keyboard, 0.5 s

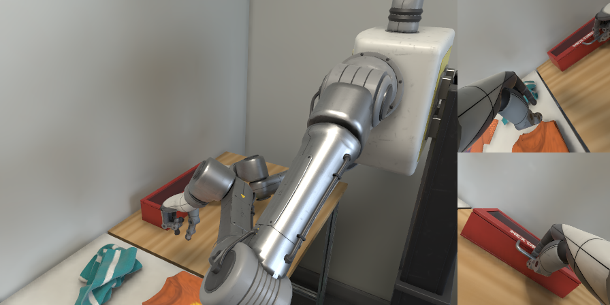R -76 694 1159, -36 91 23, -77 -42 48, 0, tips 18 44 134, 18 59 135, 7 47 74, -11 44 66. L -116 609 806, 0 100 1, 85 0 -53, 9, tips 16 -33 134, 16 -69 135, 7 -47 80, -11 -44 71. Base. Camera 1570, 0 42 91, 100 -1 0

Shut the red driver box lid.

R> z8 thumb -1 -8 0 index -2 6 0 middle -1 1 4 ring 0 0 3 L> x1
